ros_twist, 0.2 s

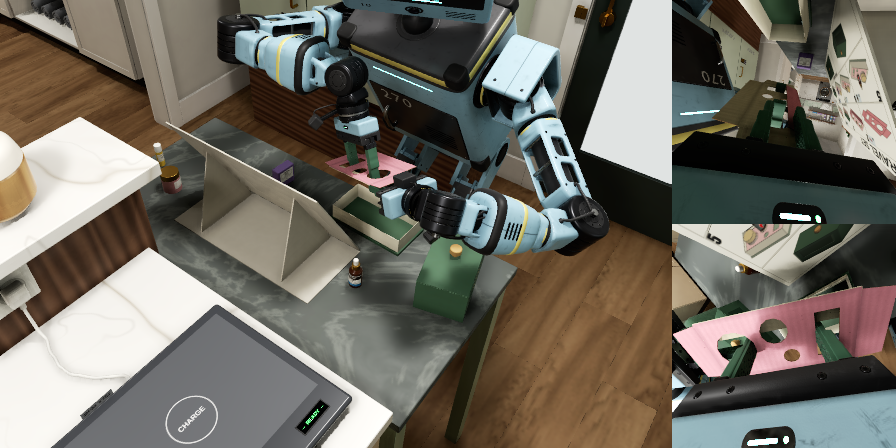R 409 78 183, 15 38 -91, -31 -86 -40, 75. L 441 147 204, -31 -87 -37, 94 -34 1, 29. Base. Camera 1226 692 1022, -54 -46 -70, -65 76 0

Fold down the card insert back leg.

right_twist: {linear: {x: 0.000, y: 0.000, z: 0.000}, angular: {x: 0.00, y: 0.00, z: 0.00}}
right_gripper: {position: 0.065}
left_twist: {linear: {x: 0.012, y: 0.008, z: -0.024}, angular: {x: 0.00, y: 0.00, z: 0.00}}
left_gripper: {position: 0.028}
cmd_vel: {linear: {x: 0.000, y: 0.000}, angular: {z: 0.00}}
